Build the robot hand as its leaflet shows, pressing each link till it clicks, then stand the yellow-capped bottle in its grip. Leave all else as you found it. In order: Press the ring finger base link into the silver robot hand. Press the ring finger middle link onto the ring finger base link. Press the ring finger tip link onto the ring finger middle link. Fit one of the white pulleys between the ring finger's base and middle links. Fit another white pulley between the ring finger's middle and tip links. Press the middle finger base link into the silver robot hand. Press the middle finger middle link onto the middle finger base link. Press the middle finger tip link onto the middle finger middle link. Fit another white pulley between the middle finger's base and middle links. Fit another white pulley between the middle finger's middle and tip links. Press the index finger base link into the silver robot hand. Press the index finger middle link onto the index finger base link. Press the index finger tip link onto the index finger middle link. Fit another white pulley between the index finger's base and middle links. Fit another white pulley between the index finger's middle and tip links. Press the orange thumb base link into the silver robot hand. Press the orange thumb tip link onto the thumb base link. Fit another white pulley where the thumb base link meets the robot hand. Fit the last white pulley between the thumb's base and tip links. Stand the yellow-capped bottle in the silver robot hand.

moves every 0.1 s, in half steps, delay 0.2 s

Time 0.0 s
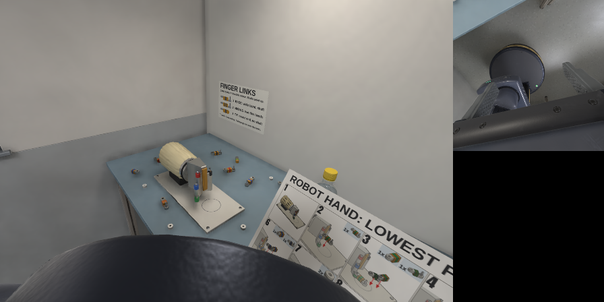C527 R499571249499600500556500417110e416522257

hold
R500498500
R500492500e500492500
R500482500e500482500
R500474500e500474500
R500468500e500466500
R500460500e500460500
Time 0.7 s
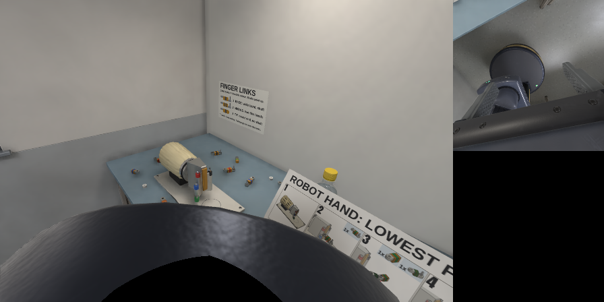C527 R499568250499600500556500417110e416519257

R500454500e500458500
R500448500e500458500
R500450500e500458500
R500456500e500458500
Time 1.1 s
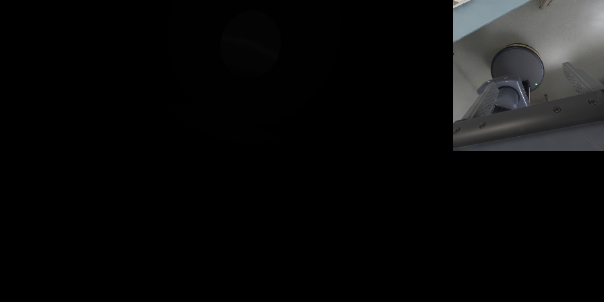C527 R499559250499600500556500417110e416510257

R498458499e500458500
R498458499e500458500
R500458500e500460500
R500460500e500460500
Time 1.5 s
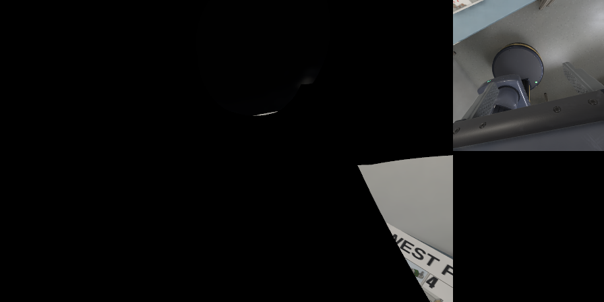C527 R499549250499600500556500417110e416501257

R500464500e500460500
R501460498e500460500
R501460498e500460500
R500458500e500460500
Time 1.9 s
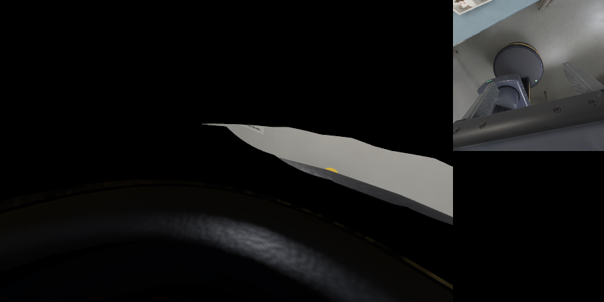C527 R499539250499600500556500417110e416492257

R500458500e500460500
R500462500e500460500
R500464500e498460499
R498460499e500460500
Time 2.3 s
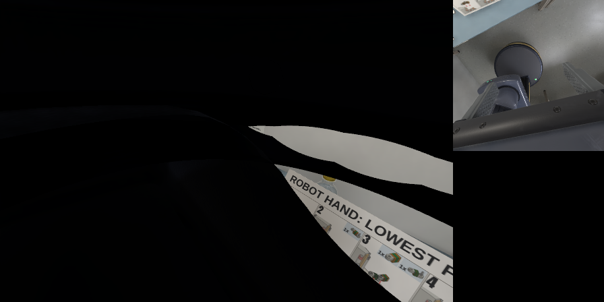C527 R499531249499600500556500417110e416483257

R498460499e500460500
R500458500e500460500
R500458500e500460500
R500462500e500460500
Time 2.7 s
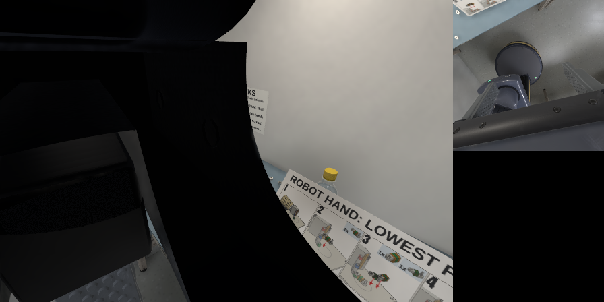C527 R499522250499600500556500417110e416474257

R500460500e500460500
R500458500e500460500
R500460500e500460500
R500462500e500460500
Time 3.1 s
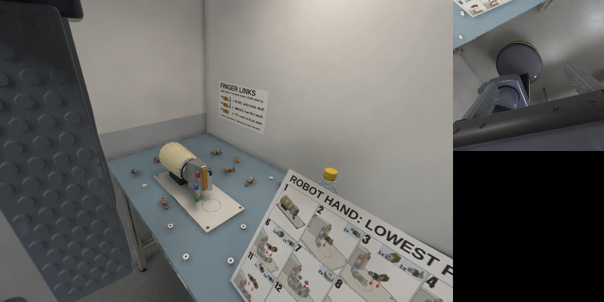C527 R499512250499600500556500417110e416465257

R501460498e500460500
R501460498e500460500
R500460500e500460500
R500466500e498460499
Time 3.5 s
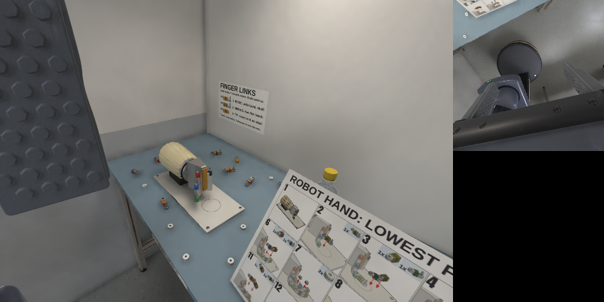C527 R499504249499600500556500417110e416456257

R498472499e498460499
R498480499e498472499
R500488500e500488500
hold
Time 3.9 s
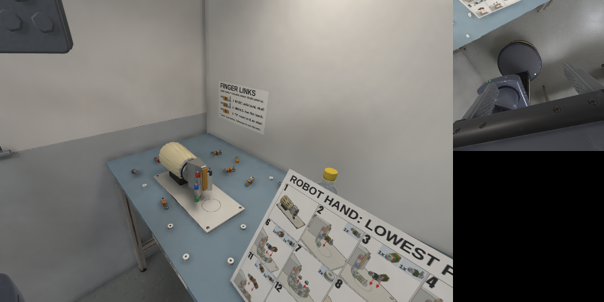C527 R499497249499600500556500417110e416448257

hold
hold
B505502501
B514507504
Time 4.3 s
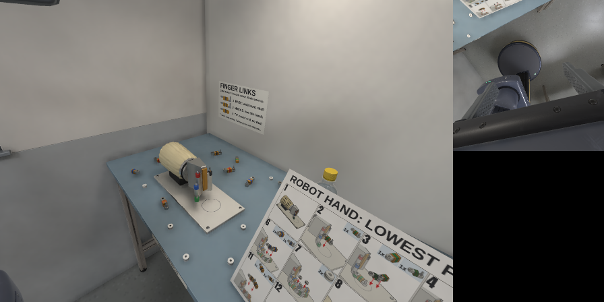C527 R499497250499600500556500417110e416448257

B525512508
B535517510
B543521512
B550524515
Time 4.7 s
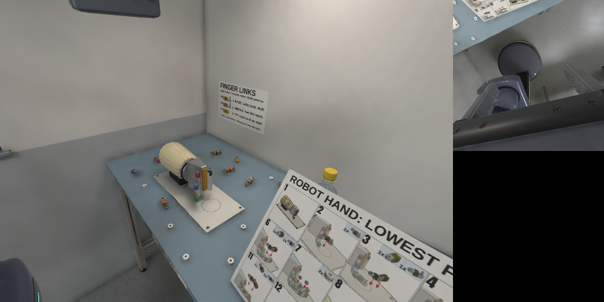C527 R506497264499600500558501419110e421448267

B554526516
B558528517
B558528517
B556527516
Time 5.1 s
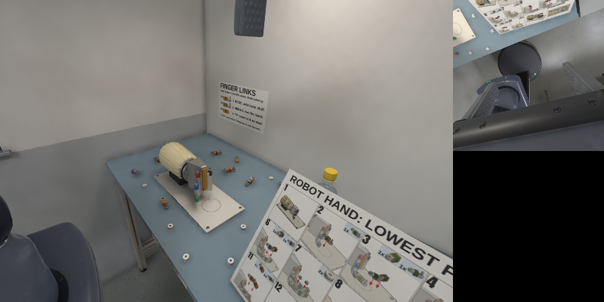C527 R517497289499600500562500421110e433448291

B552526515
B545522513
B538518511
B530514509
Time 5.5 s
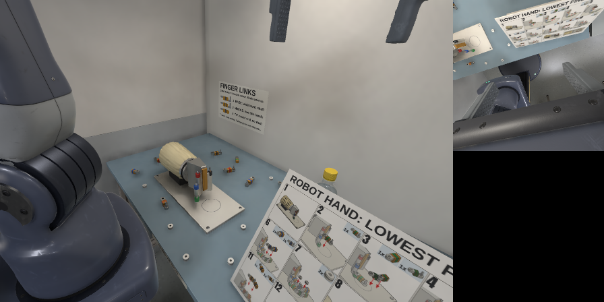C527 R528497317499600500565500424110e444448315

B519509506
B508504502
hold
hold
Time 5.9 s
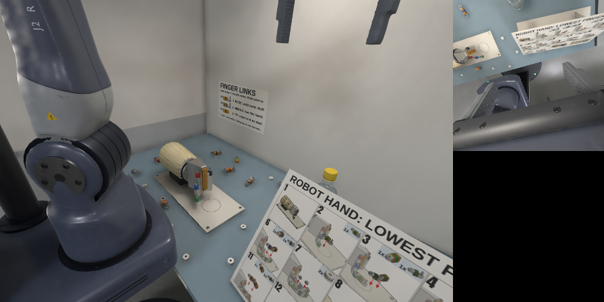C527 R531497328499600500567500426110e448448324

hold
hold
R500500500
hold
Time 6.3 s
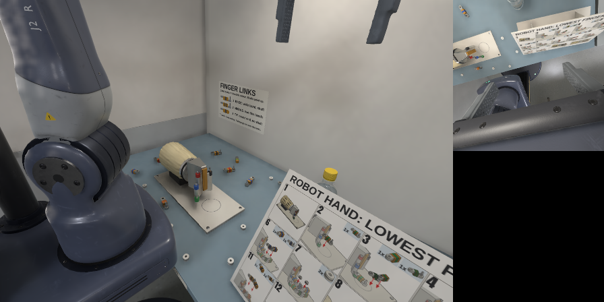C527 R531497327499600500567500426110e448448324

hold
E506507
E526530
E553562
E577589
E585598
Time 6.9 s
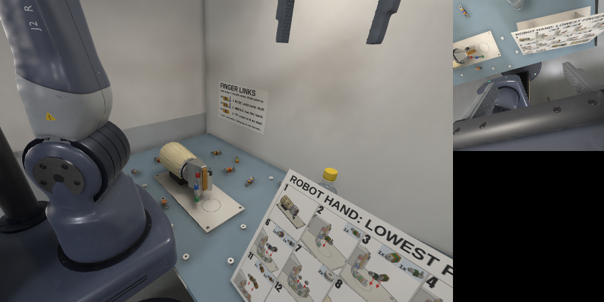C527 R531497327499600500567500426110e448448324

E574585
E548555
hold
hold
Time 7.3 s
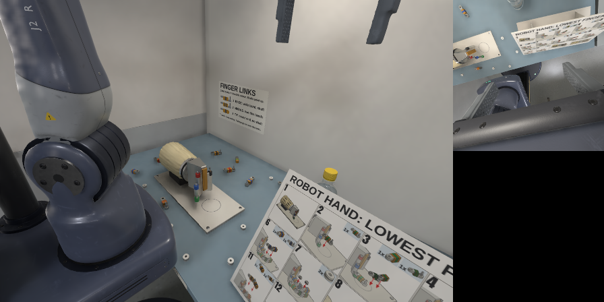C527 R531497327499600500567500426110e448448324

hold
hold
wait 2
R519522510500494500460
R541546523500486500460
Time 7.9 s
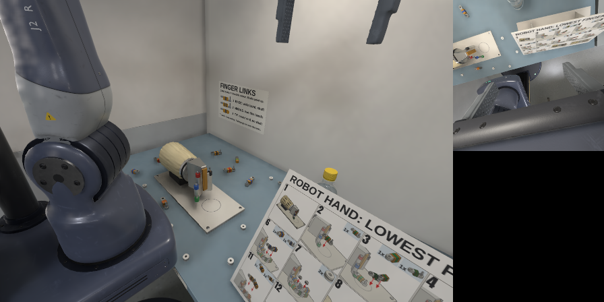C527 R531497327499600500567500426110e448448324

R563570536500476500460
R576586545500466500460
R582592548500458500460
R583594547502452499460
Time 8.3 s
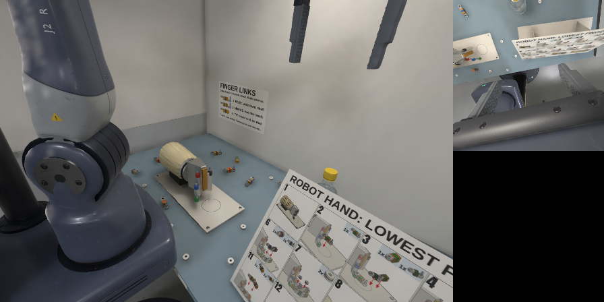C527 R544511335499600500579501438083e460449325

R583594547502448499460
R582592548502446499462
R582592548502444499500
R583594547500442497500
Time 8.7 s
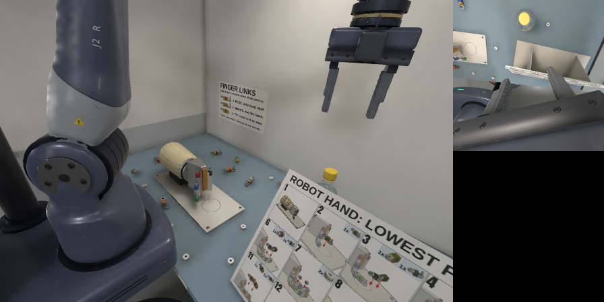C527 R559529344498600500595501467051e481456330

R582594545500440497500
R579596545502440499500
R575600543502442499500
R571604542500444497500
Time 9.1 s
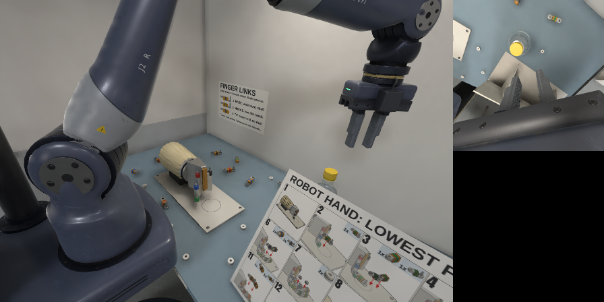C527 R579553356498600500599502517027e501469337

R565608539500444497500
R561612534502446499500
R552616529502452499500
R542618524502456499500
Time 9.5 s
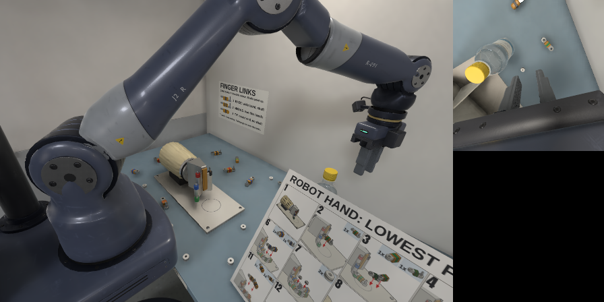C527 R593577365498600499583502556027e517489343

R530610516500464497500
R519598510500472497500
R510570505502482499500
R504546502502490499500
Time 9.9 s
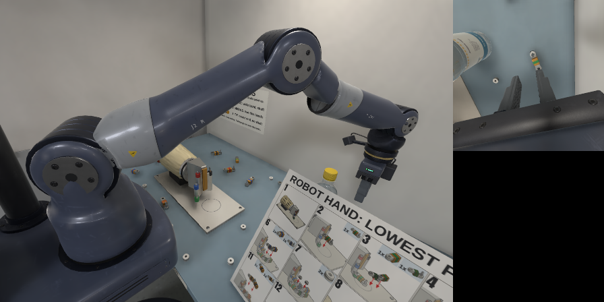C527 R600599369499600499566501575027e527508347

R502522499
hold
hold
hold
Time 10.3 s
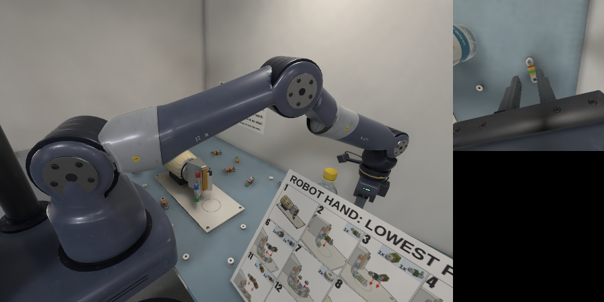C527 R601608370499600500561501579027e528513347

hold
hold
R497496500
hold
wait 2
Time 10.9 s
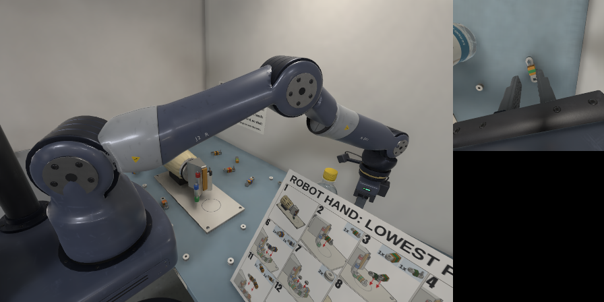C527 R601608370499600500561501579027e528513347

R505502496
R509508495500498500500
R510516494
R510522494
R506534495
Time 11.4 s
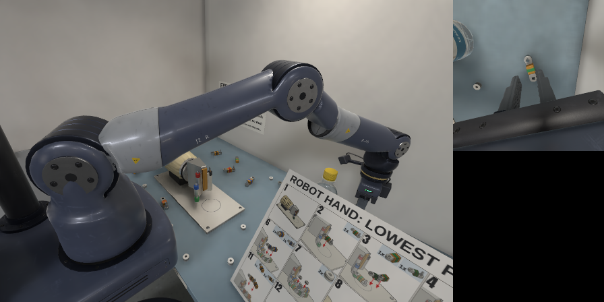C527 R603610369499600500561501580027e529516347

R502544499
R500544500
R497540500
R499526498
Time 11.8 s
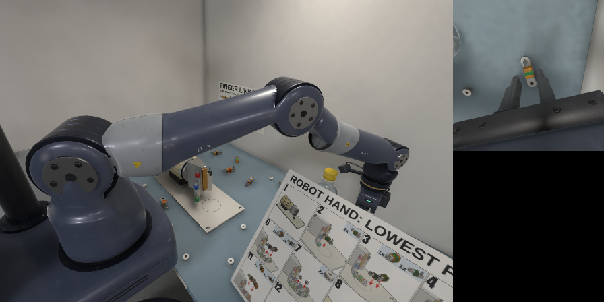C527 R604619369499600500561501580027e531524347

R499514498500500497473
hold
hold
hold
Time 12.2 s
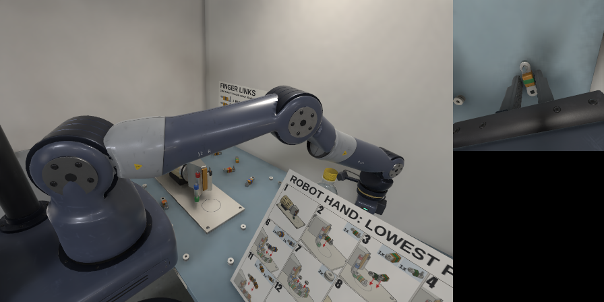C527 R604623368500600500561500580016e531526347

hold
R498486501
R497474500
R499460498
R499454498
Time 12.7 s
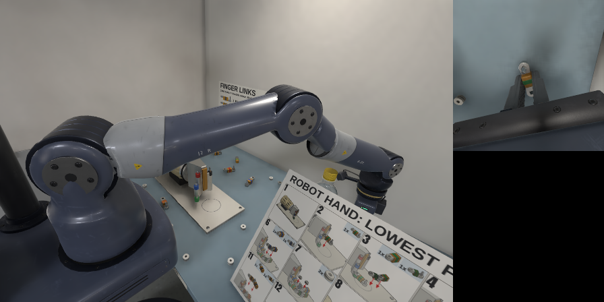C527 R604621369500600500561500580015e531524347

R499466498
hold
hold
hold
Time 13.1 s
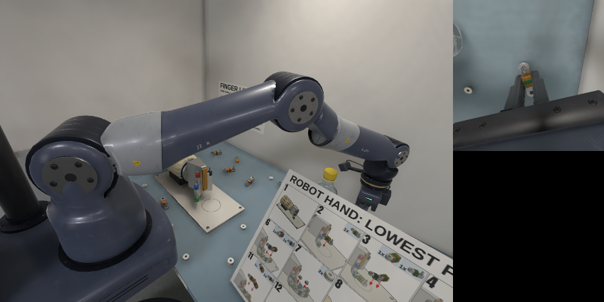C527 R604614369500600500561500580015e530519347

R497468500500510500500
R497432500500522500500
R497398500500536500500
R496382501501550502500
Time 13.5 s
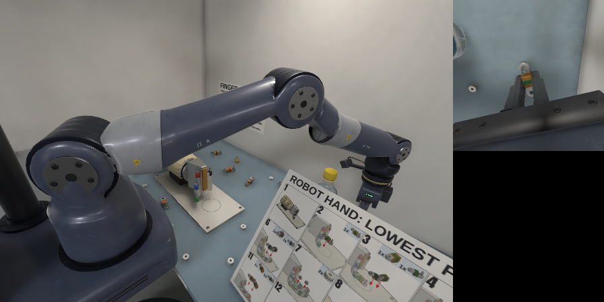C527 R604605369500600500569500572015e529515347

R479378510501562502500
R455394521500568500500
R422438539498574501500
R397484552500580503500
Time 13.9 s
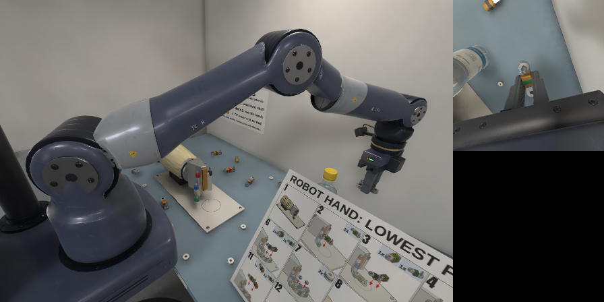C527 R599582371500600500592500538015e522498347

R388512557501582502500
R385520557500588500500
R387522556500590500500
R390522556501588502500
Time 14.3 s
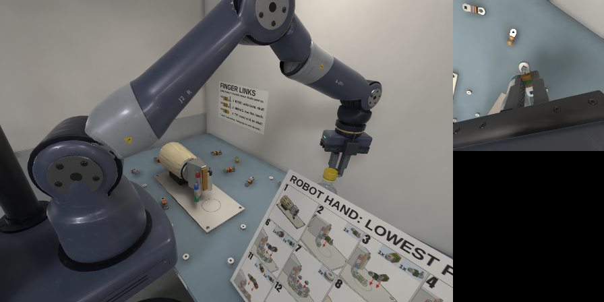C527 R576583383500600500597500476015e509481352

R390522551501588502500
R388522545501590502500
R383522527501590502500
R377524509501590502500
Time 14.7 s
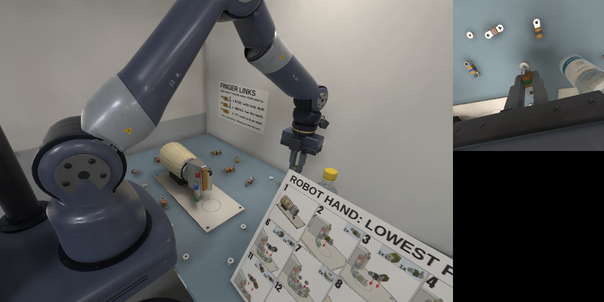C527 R551588394500600500560500420015e497474358

R376524486501590502500
R377524472501586502500
R376524465501582502500
R378524463500578500500
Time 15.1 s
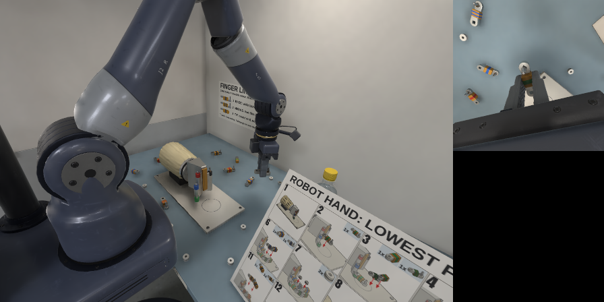C527 R524593392500600500497500400015e486466359

R376524462500572500500
R381524463501564502500
R393520466500552503500
R407518469500542503500
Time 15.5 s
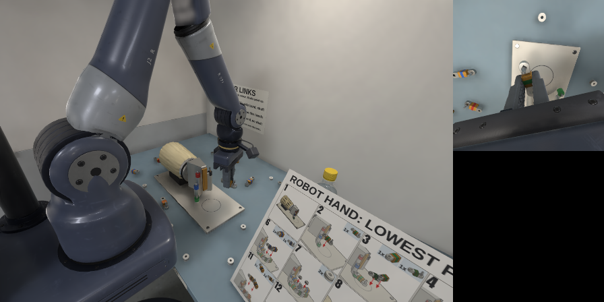C527 R497599383500600500446500416015e476461359

R433512478501528502500
R458508486501516502500
R479504491
R493502498500502500500
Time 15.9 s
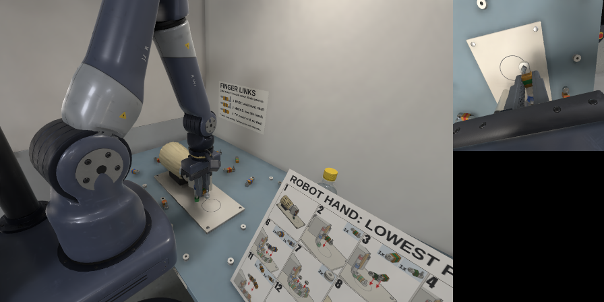C527 R481602378500600500428500431015e471461361

hold
hold
hold
hold
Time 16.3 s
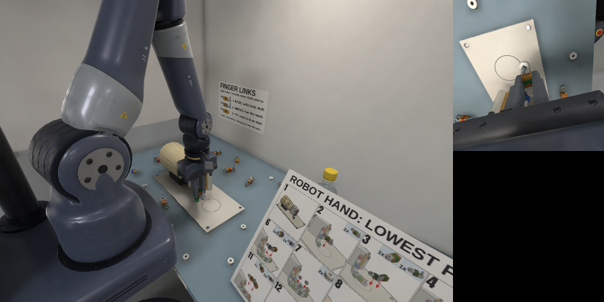C527 R481602378500600500428500431015e471461362

R502500499
R503500497
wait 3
R500502500
R500506500
R498510501
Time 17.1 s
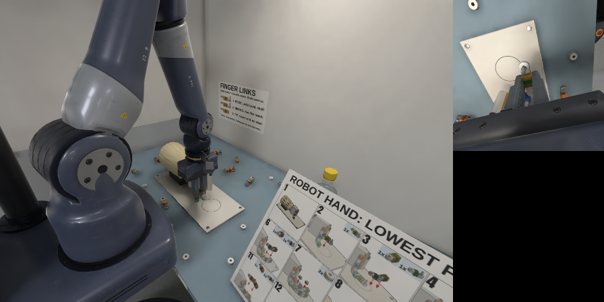C527 R481602378500600500428500431015e471461362

R500510503
R501510502
R501510502500498500500
R500510503
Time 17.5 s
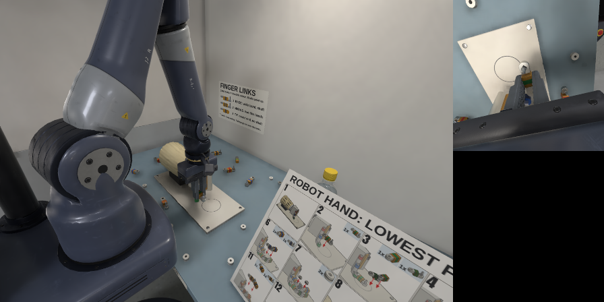C527 R481605378500600500428500431015e473463364

R498510501
R500510500
R501510502
R500510500
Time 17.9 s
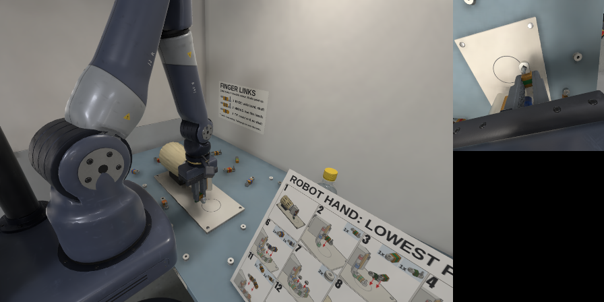C527 R481607379500600500428500430015e474465367

R499510498
R500510497
R502510499
R499514498
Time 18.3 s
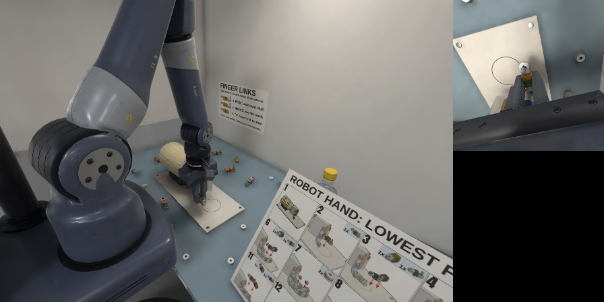C527 R481609379500600500428500430015e475467369

R499510498
hold
hold
R499502498
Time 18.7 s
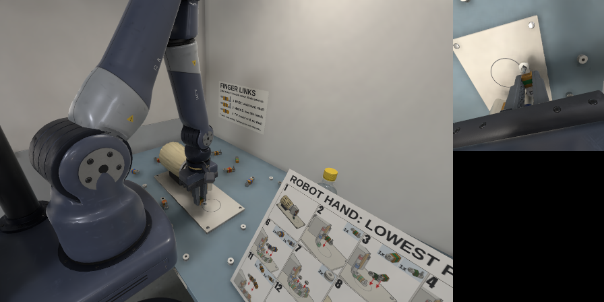C527 R481611379500600500428499430015e477468370

R499498498500500500514
R499498498500500500512
hold
hold
R502496499
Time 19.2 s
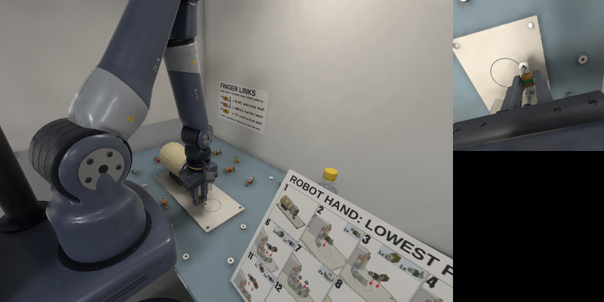C527 R481611379500600500428499430027e476468370

R502480499
R502458499
R509428498499498498500
R520406501498496494500
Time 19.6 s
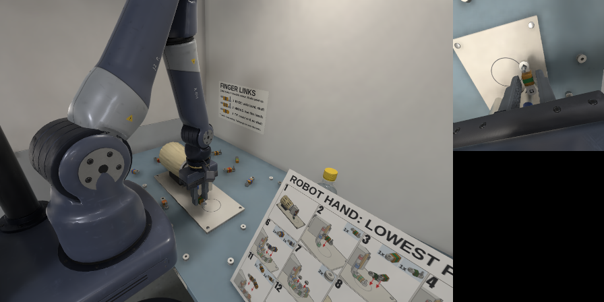C527 R482606379500600500428499430027e473464366

R526394517497490487500
R527394540496482483500
R513416573494472484500
R494446600492464488500
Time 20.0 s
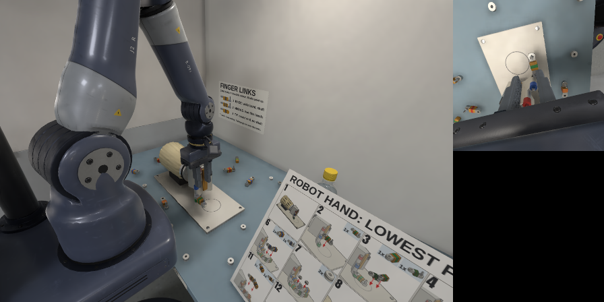C527 R486584384508600498434504425027e459453348

R478476618492460494500
R469496620493460498500
R465510621494458500500
R462518618494458500500
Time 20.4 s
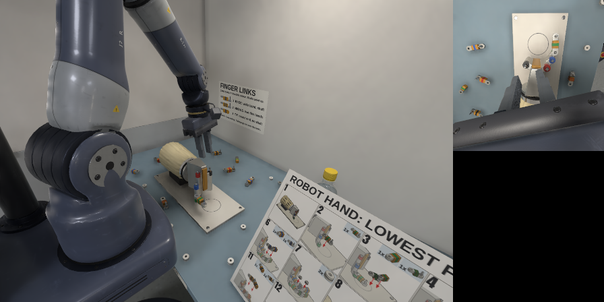C527 R483577404515599496455503411027e456455357

R462528615494458502500
R461536614495456504500
R460542609495456504500
R456546605497456505500
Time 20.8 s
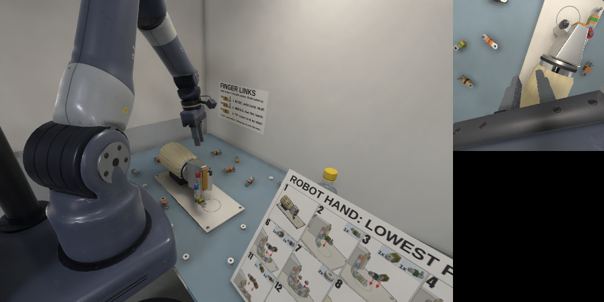C527 R475582430516599495486498401027e454465376

R450552601497458508500
R444556594498460510500
R434560586499460511500
R428562579501460513500
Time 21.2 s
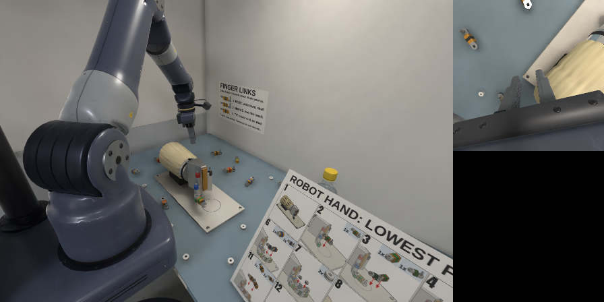C527 R462595456512599496522493403027e450481394

R429558565503464513500
R436550551505470514500
R451538535505478512500
R470526521504486507500
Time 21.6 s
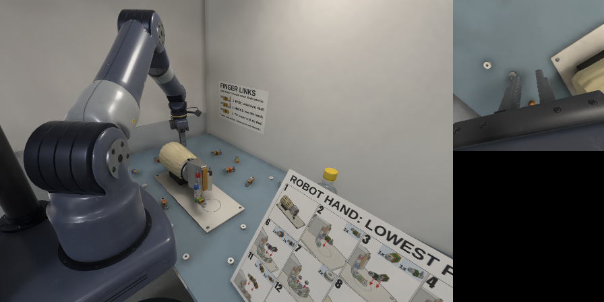C527 R446608471503600498548497412027e445496404

R485512510503492503500
hold
hold
hold
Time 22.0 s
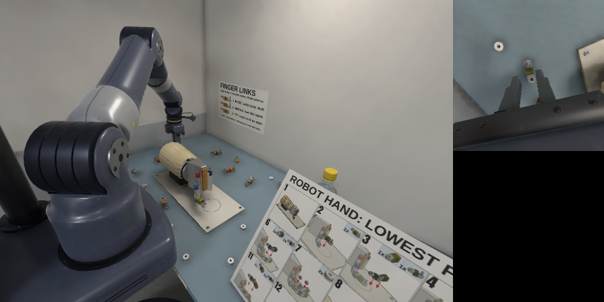C527 R442611474500600500554500416027e444500406

hold
hold
R502498496
hold
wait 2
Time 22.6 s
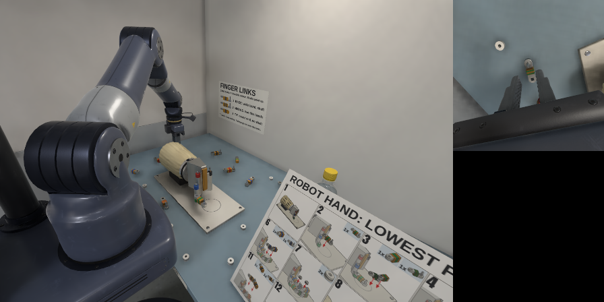C527 R442611473500600500554500416027e444500406

R496508495500502500500
R495522491500504500500
R495532491
R496536495
R499534498
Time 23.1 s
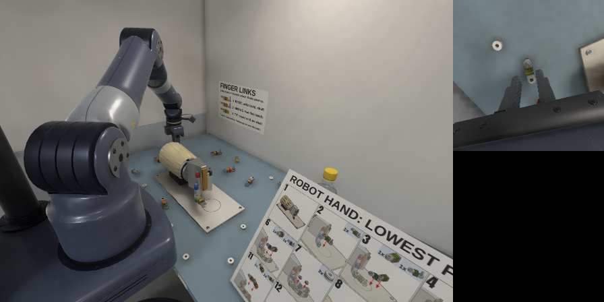C527 R442615472500600499553500415027e443502407

R500530497
R502518499
R500508497501500502473
hold
